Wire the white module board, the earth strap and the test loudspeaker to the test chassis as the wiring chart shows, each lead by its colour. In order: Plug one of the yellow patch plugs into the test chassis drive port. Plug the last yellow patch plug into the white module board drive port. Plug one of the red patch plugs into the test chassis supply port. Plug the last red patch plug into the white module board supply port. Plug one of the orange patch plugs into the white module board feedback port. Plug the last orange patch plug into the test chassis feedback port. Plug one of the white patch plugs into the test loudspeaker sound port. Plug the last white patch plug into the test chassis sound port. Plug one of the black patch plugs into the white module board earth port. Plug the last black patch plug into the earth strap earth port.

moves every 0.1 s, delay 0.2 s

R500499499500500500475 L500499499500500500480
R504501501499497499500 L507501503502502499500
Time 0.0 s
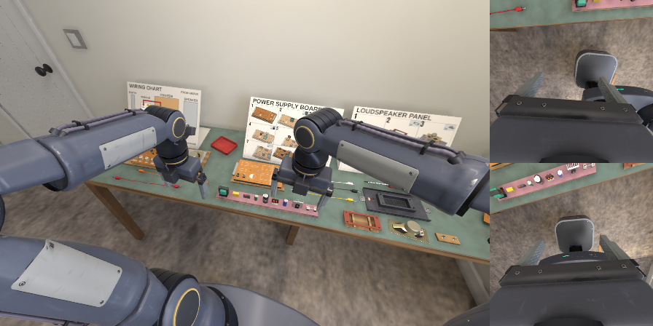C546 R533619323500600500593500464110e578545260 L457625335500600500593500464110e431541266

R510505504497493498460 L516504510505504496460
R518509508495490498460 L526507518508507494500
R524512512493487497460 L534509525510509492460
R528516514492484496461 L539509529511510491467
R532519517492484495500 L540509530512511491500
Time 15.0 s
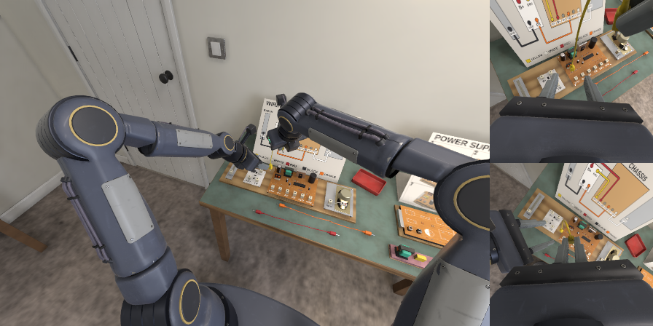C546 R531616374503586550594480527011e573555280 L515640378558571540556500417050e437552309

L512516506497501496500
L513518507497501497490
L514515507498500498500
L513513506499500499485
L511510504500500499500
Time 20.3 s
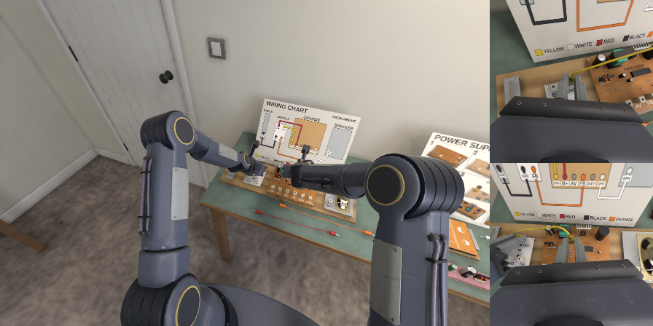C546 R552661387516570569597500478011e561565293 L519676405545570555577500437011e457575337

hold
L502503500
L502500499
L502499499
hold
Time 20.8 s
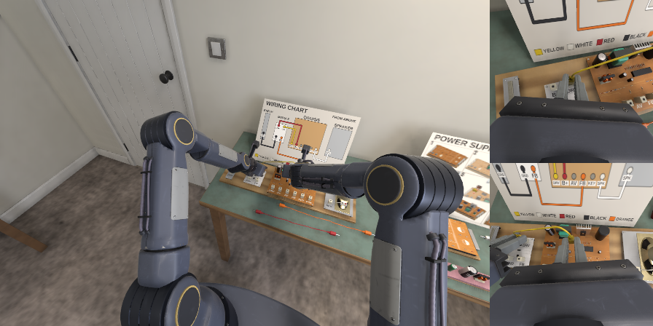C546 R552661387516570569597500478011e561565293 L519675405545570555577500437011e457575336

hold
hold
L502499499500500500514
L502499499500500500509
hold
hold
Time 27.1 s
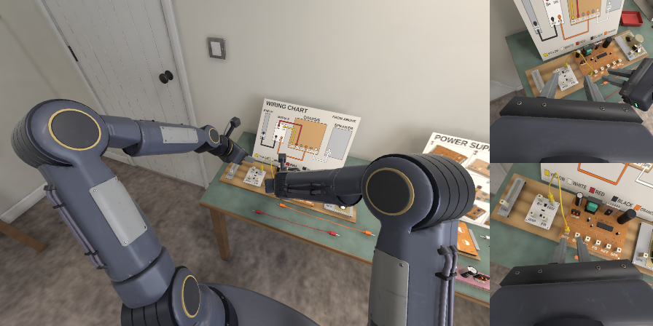C546 R532660369506579561599488506020e555558287 L503637384555571544562501421050e432552306

R523487481493490489516 L503499497500502499500
R525491478493490489500
R527495478492490489500 L500500499500500500500
R527499479492489490500
R527502479491489490500 L500499499
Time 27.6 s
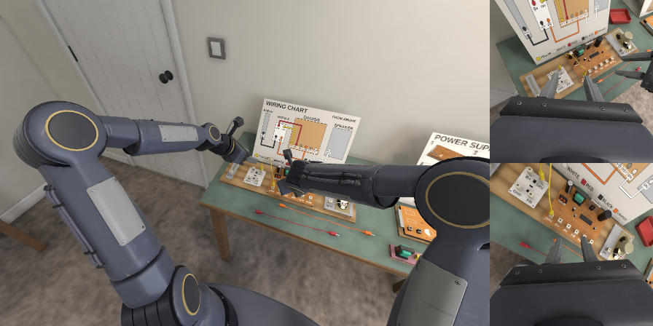C546 R544653360513585551591470527036e567553280 L506636382559571540556500417050e430553306

R526503479490489490500
R526503479489490491500
R527506478488490491500
R526509477487490491500
R524511479485490491500
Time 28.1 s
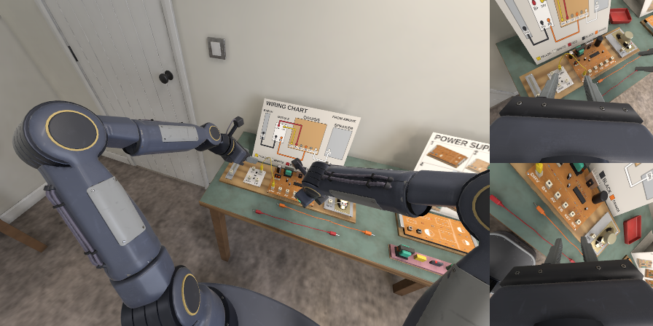C546 R559654349520590538577462551036e576552274 L506636382558571540556500417050e430553306

R522512482485491491500
R519514485485492491500
R517515486485493490500
R514516487485494490500
R512517488485494490500
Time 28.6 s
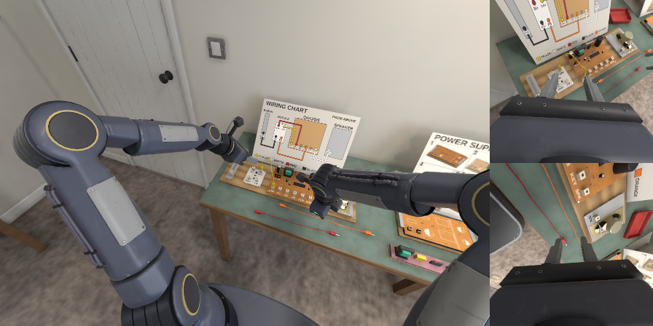C546 R571662339533593514558468575036e580556278 L506636382558571540556500417050e430553306

R511517489484494490500
R510517491484494490500
R509515491485494490500
R509512491486494490500
R508509492486494490500
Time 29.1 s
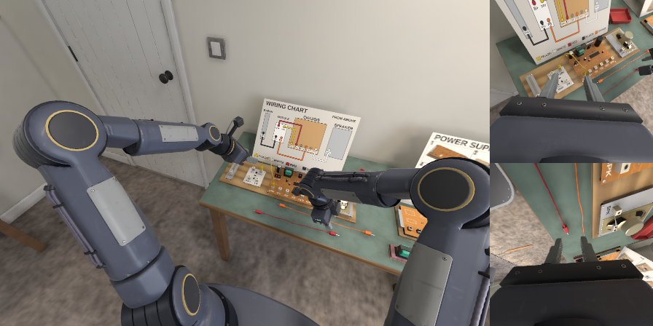C546 R577672334550586492544483588036e575565290 L506636382558571540556500417050e430553306

R507508493485494489500
R506506495486494490500
R504504496489495491500
R503502497
R501501498498499498500
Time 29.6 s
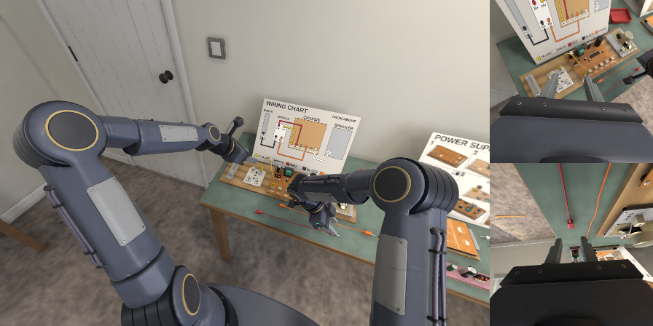C546 R581676331566572478533499594036e568574299 L506636382558571540556500417050e430553306

hold
hold
R502505499501501501488
R504512499
R504517500501500500500e504512507
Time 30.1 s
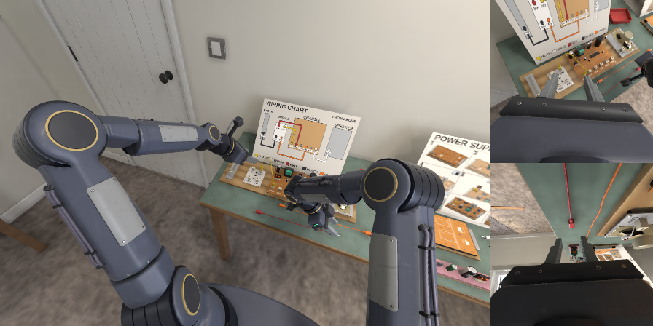C546 R581676331567570477532501595036e567575300 L506636382558571540556500417050e430553306

R503518500
R502515499
R501510499
R500505499
hold
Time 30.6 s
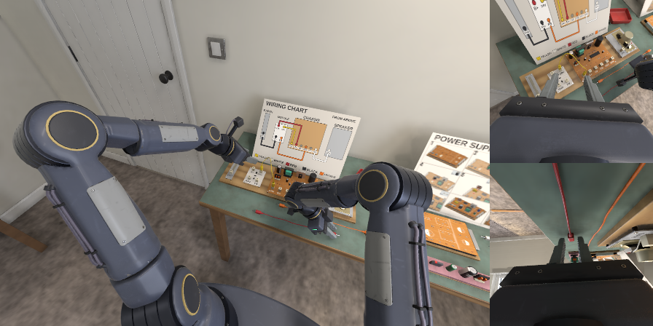C546 R583685331567571477532500595024e568581303 L506636382558571540556500417050e430553306

hold
R500499499501500500476
hold
hold
hold
hold
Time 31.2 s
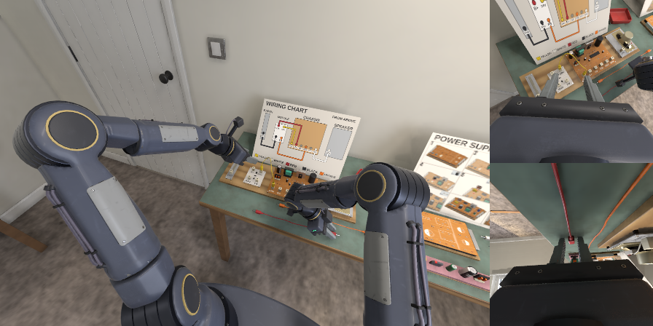C546 R582686331567571478532499595012e567581303 L506636382558571540556500417050e430553306

hold
R501498499
R500490499
R499480499500500501500
R496468499503502503500
R494459499506504504500
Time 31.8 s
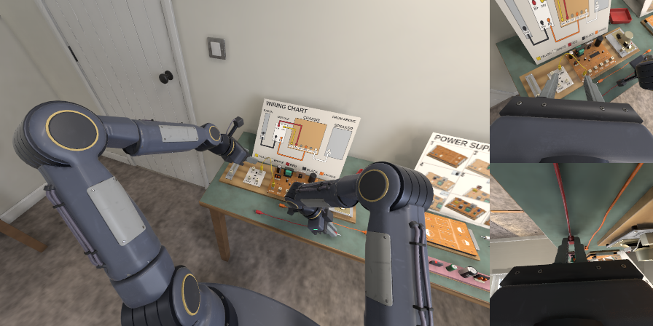C546 R582683331567571478532499595011e568580303 L506636382558571540556500417050e430553306

R492454499509506506500
R489454500510507508500
R488453501511508508500
R489452503512508508500
R488453504511508508500
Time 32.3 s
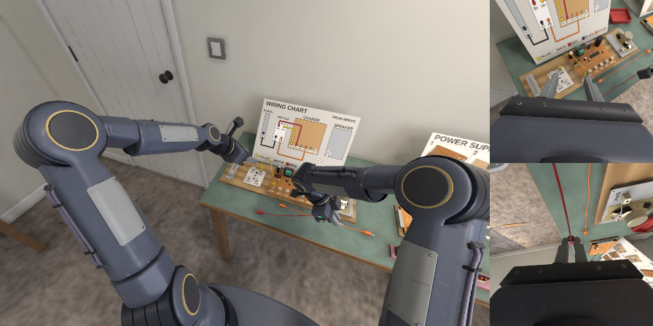C546 R577658331555582484543488589011e573560286 L506636382558571540556500417050e430553306

R487452505511508509500
R486453506511508509500
R485451507512508508500
R485454508512507508500
R485457509512507508500
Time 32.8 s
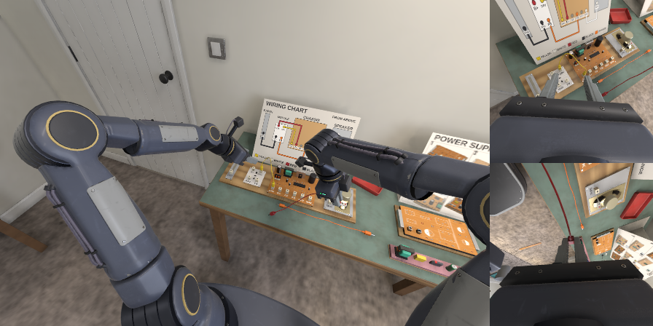C546 R570632335540592496559478578011e576549270 L506636382558571540556500417050e430553307

R484459510511508508500
R481461512511508508500
R478463515512507509500
R477467517512507509500
R476472520512508508500e496502504
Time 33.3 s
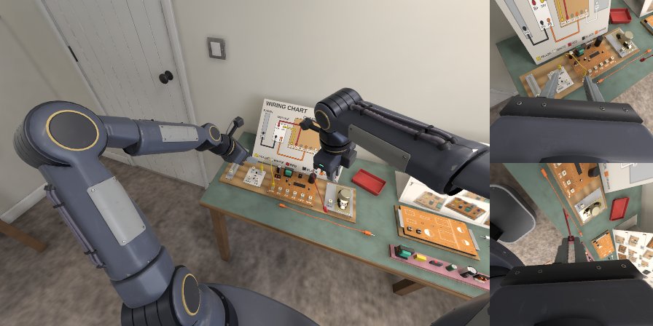C546 R561612341527596510571473565011e575545263 L506636382558571540556500417050e430553307

R473477523512508508500
R470482526512507508500
R468486527512507508500
R467490529512507509500
R467493530512507509500
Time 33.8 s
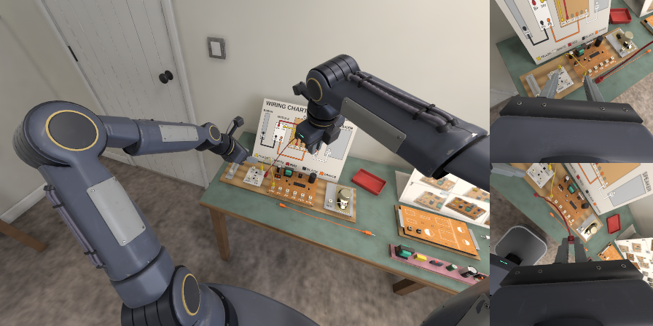C546 R546598353515595528584473548011e572545265 L506636382558571540556500417050e430553306

R468495529512508508500
R471496526512507508500
R476497521511506507500
R480498518509505506500
R484498515
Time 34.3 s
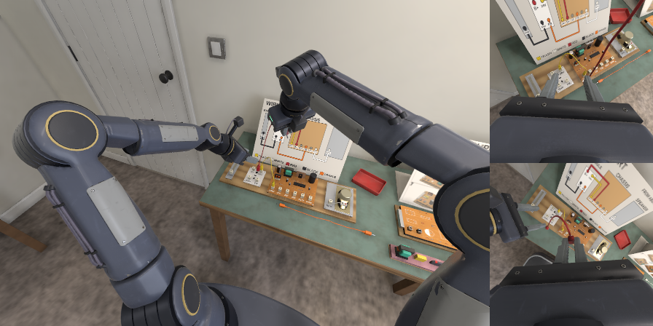C546 R529596369506588546593478530011e564548273 L506636382558571540556500417050e431553306

R489499512
R492500507
R494499504
hold
R500499499
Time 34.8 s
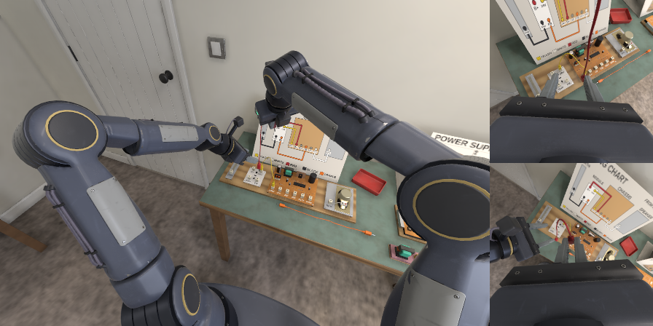C546 R521596376504586551594480526011e558551278 L506636382558571540556500417050e430553306

hold
hold
hold
hold
hold
